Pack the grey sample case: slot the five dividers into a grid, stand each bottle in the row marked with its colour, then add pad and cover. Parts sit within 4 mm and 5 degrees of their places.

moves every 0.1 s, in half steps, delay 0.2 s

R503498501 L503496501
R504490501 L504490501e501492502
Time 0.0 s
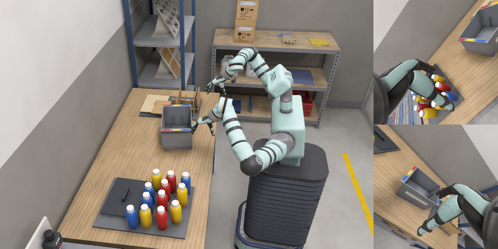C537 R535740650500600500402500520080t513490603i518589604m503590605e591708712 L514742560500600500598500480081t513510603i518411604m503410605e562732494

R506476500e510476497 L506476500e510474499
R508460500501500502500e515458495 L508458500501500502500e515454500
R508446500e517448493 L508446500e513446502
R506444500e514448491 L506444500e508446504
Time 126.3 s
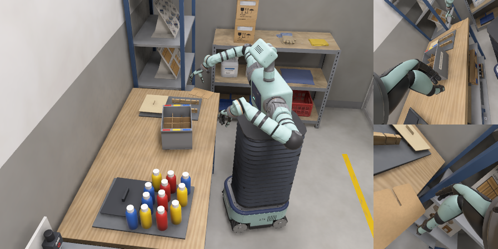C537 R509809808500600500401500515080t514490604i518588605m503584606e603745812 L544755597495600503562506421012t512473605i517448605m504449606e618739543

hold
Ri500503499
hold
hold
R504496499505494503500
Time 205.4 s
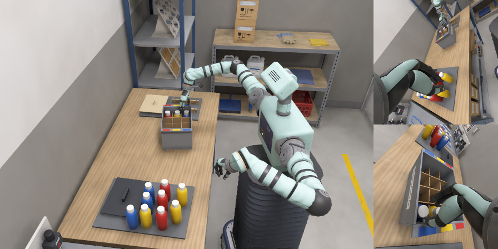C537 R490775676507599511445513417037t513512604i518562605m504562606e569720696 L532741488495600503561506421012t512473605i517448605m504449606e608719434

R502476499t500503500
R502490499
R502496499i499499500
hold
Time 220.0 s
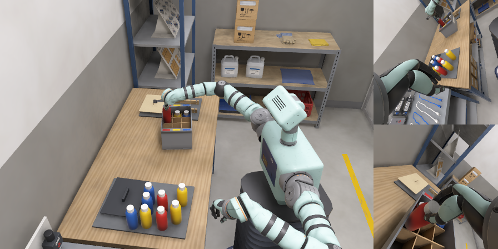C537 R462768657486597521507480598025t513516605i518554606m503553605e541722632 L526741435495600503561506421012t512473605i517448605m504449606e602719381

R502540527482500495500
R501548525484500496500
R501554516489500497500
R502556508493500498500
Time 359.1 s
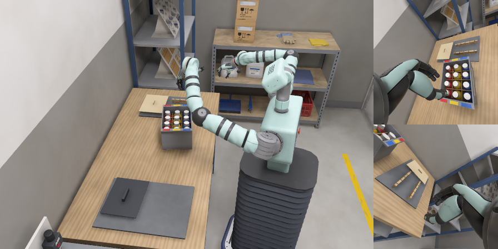C537 R552759736487597520406482529033t513516605i518562606m503562606e648707697 L490724634512599499566491426033t513484605i518438605m503438605e512713552

R503496497
R503496495
hold
hold
hold
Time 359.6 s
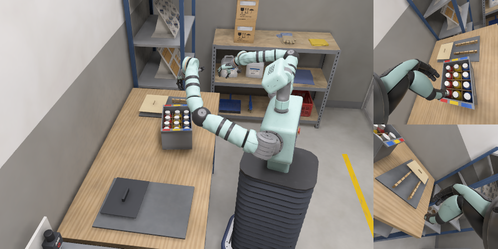C537 R553759736487597520406482529033t513516605i518562606m503562606e648707696 L490724634512599499566491426033t513484605i518438605m503438605e512713552

B501497502
B506488510
B512475520
B517463529
B522455536
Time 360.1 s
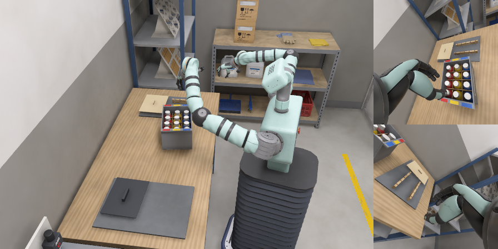C537 R547757738486597521405481526033t513516605i518562606m503562606e644707704 L488723634512599500569492428033t513484605i518438605m503438605e512713555

B525449541
B526447543
B525449542
B523454537
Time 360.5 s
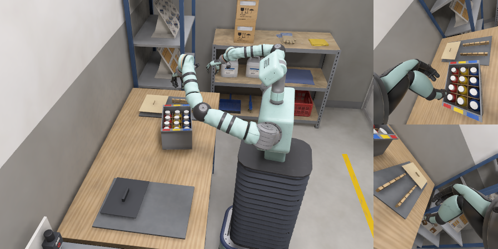C537 R525760756484597518403482514033t513516605i518562606m503562606e625707730 L478724646512599500577491436033t513484605i518438605m503438605e512713567

B518462530
B513473522
B507486512
hold
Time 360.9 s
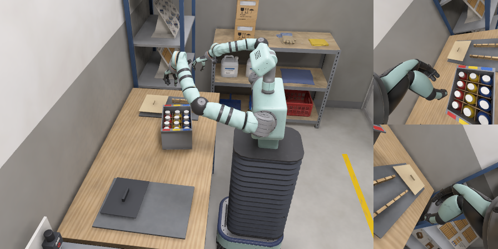C537 R505760765483597516402482505033t513516605i518562606m503562606e609707749 L470724651512599502582491444033t513484605i518438605m503438605e511713575

hold
hold
hold
hold
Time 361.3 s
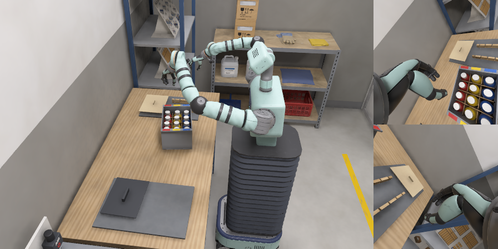C537 R505758764482597517402481504033t513516605i518562606m503562606e607707750 L470724649512599502583491444033t513484605i518438605m503438605e511713576

hold
hold
R505492494
hold
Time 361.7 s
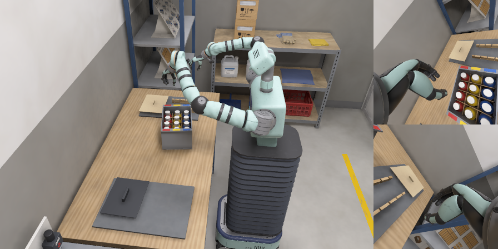C537 R504759766483597516402482504033t513516605i518562606m503562606e607707750 L469724651512599502583491444033t513484605i518438605m503438605e511713576

hold
R501502497 L502502499
R500512500e494510500 L500510500e497510503
R500522500e493520498 L500522500e494520500
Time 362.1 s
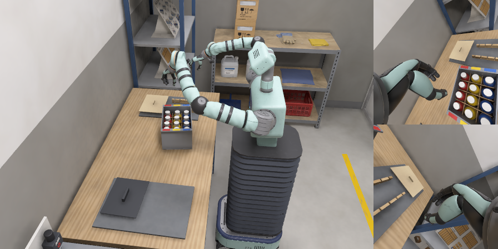C537 R505759765483597517402482504033t513516605i518562606m503562606e607707750 L470724650512599502583491444033t513484605i518438605m503438605e511713576

R499530498e493528498 L499532498e491532499
R501536496e493530498 L501538496e489538497
R501546496e491530497 L500546494e486544494
R503546497499500498500e489532497 L501546496499500498500e486544496
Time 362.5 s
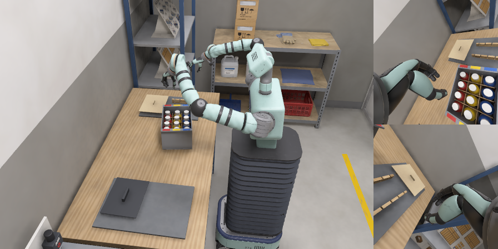C537 R504767765483597516402482504033t513516605i518562606m503562606e606712750 L469732651512599502583491444033t513484605i518438605m503438605e509719575

R503536497e492532496 L501536497e487538500
R501534497e492530494 L504536499e487538498
R502538499e490532495 L503540497e486542496
R501536497e492532494 L501536497e486540496
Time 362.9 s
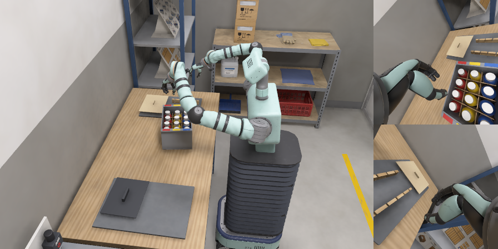C537 R504777765484597516402483505033t513516605i518562606m503562606e605718748 L469742651513599502583490444033t513484605i518438605m503438605e506728574

R501534496e491532492 L501536497e485538498
R501538497e489534493 L503540497e484542496
R501540497e489534493 L501540497e484542496
R503540497e489532493 L501538497e484540496
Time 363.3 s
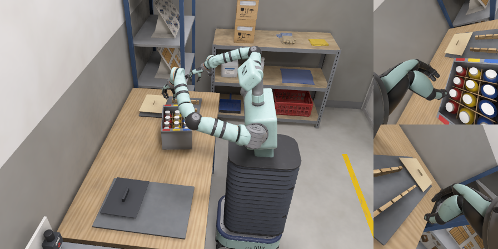C537 R504785765484597516402483504033t513516605i518562606m503562606e603725746 L469751651513599502583490445033t513484605i518438605m503438605e502737572

R503536497e489532493 L503536497e484538496
R502534499e489534493 L503534497e484538496
R501536497e489538493 L503536497e483540499
R501536497e491540492 L501536497e483540499
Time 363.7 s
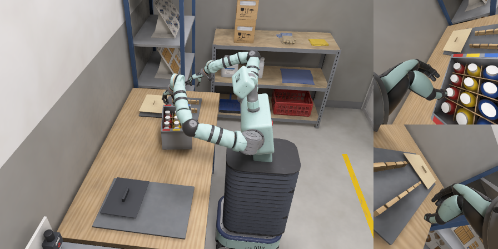C537 R504794765484597516402483505033t513516605i518562606m503562606e602731744 L469760651513599502583490445033t513484605i518438605m503438605e499746571

R502536499e493542492 L501536497e484538496
R504536499e494544494 L503538497e484538496
R503536497e494544494 L505536496e484536496
R503532497e496546493 L506532498e484532496
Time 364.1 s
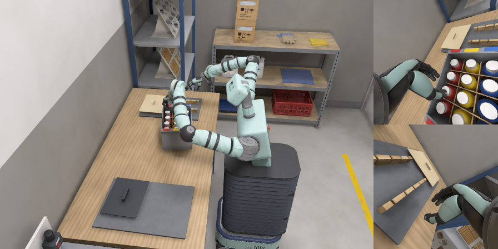C537 R504803765484597516402483504033t513516605i518562606m503562606e601740742 L468769651513599502583490445033t513484605i518438605m503438605e495754569

R503528497e500550492 L506528498e487530498
R504522499e504552492 L506520498e487526500
R504510499501500502500e503538497 L505508496501500502500e493514498
R506498498e502518499 L507498496e499500498
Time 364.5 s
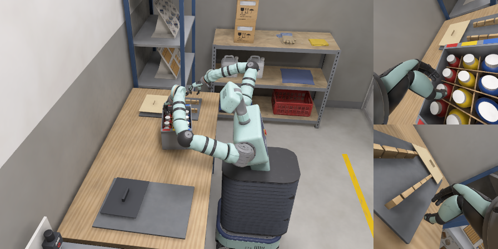C537 R504811765484597516402483504033t513516605i518562606m503562606e602750739 L469776651513599502583490445033t513484605i518438605m503438605e493760568

Le502496499
L505498496
hold
L497502499
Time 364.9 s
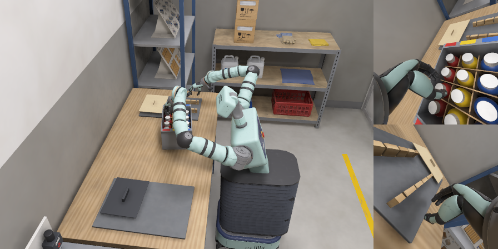C537 R505811765482597516402481505033t513516605i518562606m503562606e603752739 L470776650512599502583491445033t513484605i518438605m503438605e493759568

hold
R498494501
R486486509503498503500
R464476519506496506500e473524529
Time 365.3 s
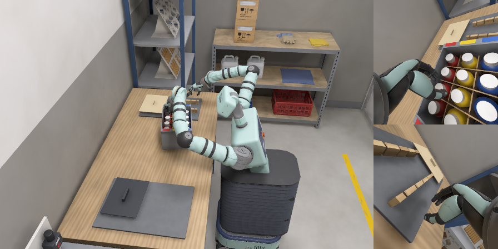C537 R504811765483597516402482505033t513516605i518562606m503562606e603752739 L470777651512599502583491445033t513484605i518438605m503438605e493759568

R442464530507496508500e460538541
R422450539507496510500e443544547
R407436543510496514500e424548546
R396422543511500515500e409552543
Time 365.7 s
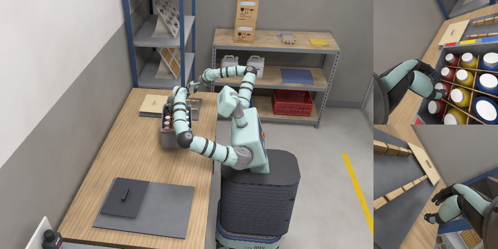C537 R495805771478596519403477501033t513516605i518562606m503562606e596759746 L470776651512599502583491445033t513484605i518438605m503438605e493759568

R388410539507504517500
R385404533503506518500
R387408520498510515500e359536506
R390412503495512510500e354522482
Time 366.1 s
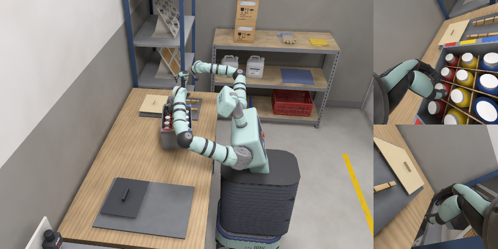C537 R467786781467591524406466500033t513516605i518562606m503562606e573770754 L470777651512599502583491445033t513484605i518438605m503438605e493759568

R398420481491512505500
R409438461485512498500
R419450439483508493500e369476421
R433464420484506488500e386470414
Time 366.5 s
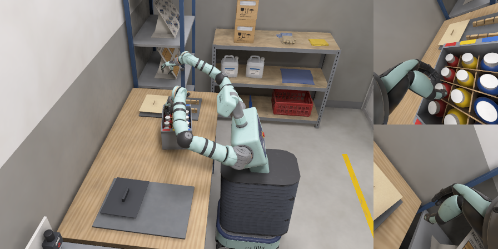C537 R445770779467593517407465511033t513516605i518562606m503562606e542770746 L470777651512599502583491445033t513484605i518438605m503438605e493759568

R448478407486504481500e410464404
R464486402487500479500e426458402
R478492402490498480500e444460413
R491500415494498481500
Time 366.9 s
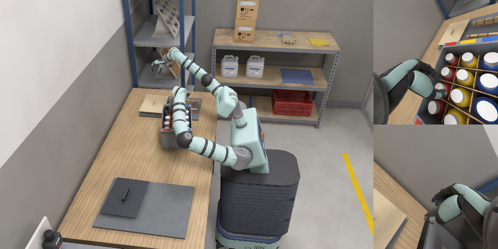C537 R432765760479598506404479516033t513516605i518562606m503562606e522762727 L470776650512599502583491445033t513484605i518438605m503438605e493758568

R498498434495498485500
R505498455496498489500
R507498475
R507498489
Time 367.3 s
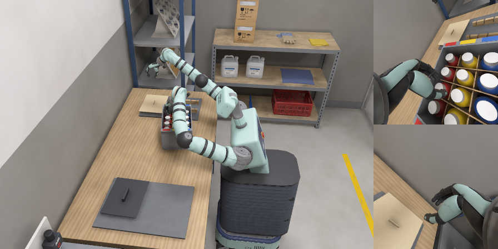C537 R430765747490599501402490515033t513516605i518562606m503562606e517756715 L470777650512599502583491445033t513484605i518438605m503438605e493759568

hold
hold
hold
hold
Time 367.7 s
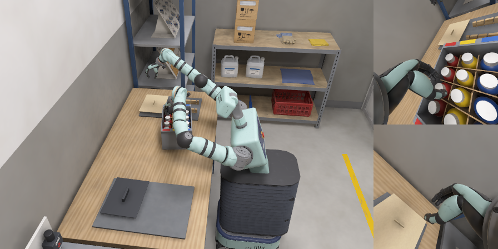C537 R431765746491600501401491515033t513516605i518562606m503562606e516756714 L470777651512599502583491445033t513484605i518438605m503438605e493759568

R506516494t500504500i499495500m500495500e503546549 L503474497
R506538494t500505500i499493500m500494500 L503448495
R509564501t500505500m500494500 L505424490501498502500
R508584498t500505500m500496499 L507406475500494506500
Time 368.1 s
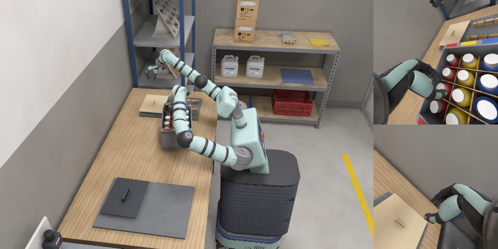C537 R430771745491600502401491515024t513520605i517556606m503558606e518764723 L470769650512599502583491445033t513484605i518438605m503438605e494756569

R507592496t500503499i500497499 L510402451500490508500
R505594494t500507498i500494498m500496499 L514412431501486510500
R505594494t499500500i500499500m500499500 L519432413502482514500
R503588497t500503500i500498500m500499500 L521452399501478516500
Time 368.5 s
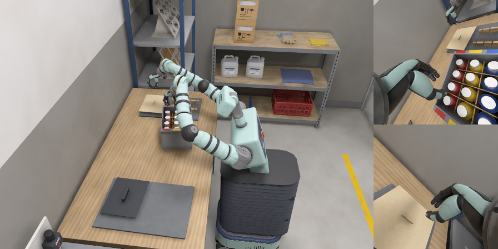C537 R431792745491600502402491515014t513526603i517551605m503553605e524780736 L472750639505600504588497452033t513484605i518438605m503438605e501745564

R503568497t500498501i500503501m500501501 L521472393499476517500
R504544499m500501500 L521486391499476517500
R504520499m500501500 L520494389501476516500
L522498387501476516500
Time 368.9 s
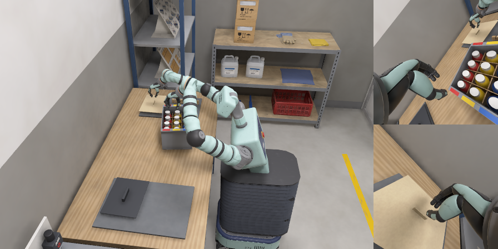C537 R431806745492600501401491515016t513525604i517554605m503554605e527788741 L475745616491599505594510469033t513484605i518438605m503438605e508741544

L522498387499476517500e539520415
L522498389499474517500
L523500390501474516500
L523500390501476516500
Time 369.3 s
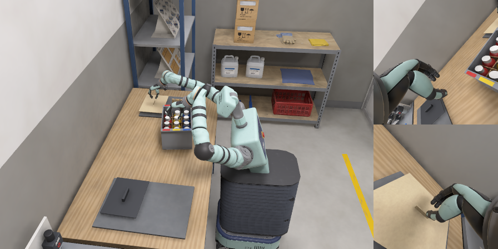C537 R431806745492600501401491515017t513524604i517554606m503554605e528789741 L479745591476597503596524487033t513484605i518438605m503438605e518745525

L521498391499476517500
L521498397499476517500
L517498419500480513500
L512498444499486509500
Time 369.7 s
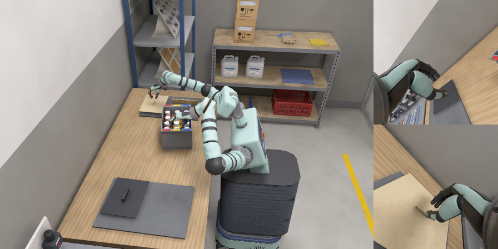C537 R431806745492600501401491515017t513524604i517554606m503555605e528789741 L483745569463593499593537504033t513484605i518438605m503438605e531752509

L506498471
hold
hold
hold
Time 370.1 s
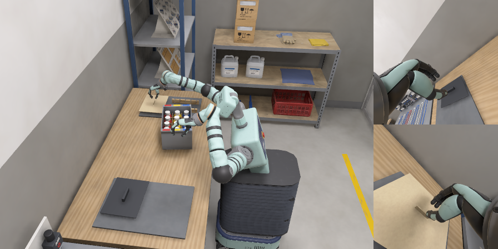C537 R431806745492600501401491515017t513524604i517554606m503555605e527789741 L483745563461592497592539507033t513484605i518438605m503438605e535755505

hold
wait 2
L503498501
hold
hold
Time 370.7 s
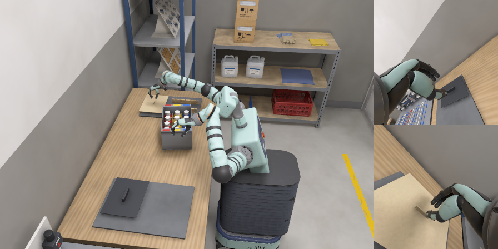C537 R431806745492600501401491515017t513524604i517554606m503555605e527789741 L483746563461592497592539507033t513484605i518438605m503438605e535755505

hold
R502508499
R502522499
R502528499
R502528499
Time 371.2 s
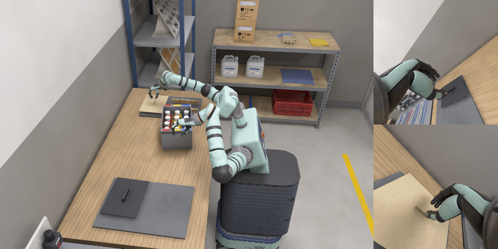C537 R431808745492600501401491515017t513524604i517554606m503555605e528790741 L483746563461592497592539507033t513484605i518438605m503438605e535755505

R504528499
R504524499
R502512499
hold
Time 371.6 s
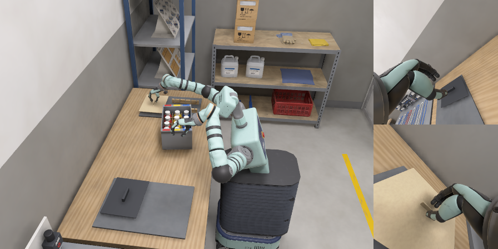C537 R431814745492600501401491515017t513524604i517554606m503555605e529793742 L483746563461592497592539507033t513484605i518438605m503438605e535755505

hold
Rt500503500i500496500m500497500
Rt500505500i500494500m500495500
Ri500494500m500495500
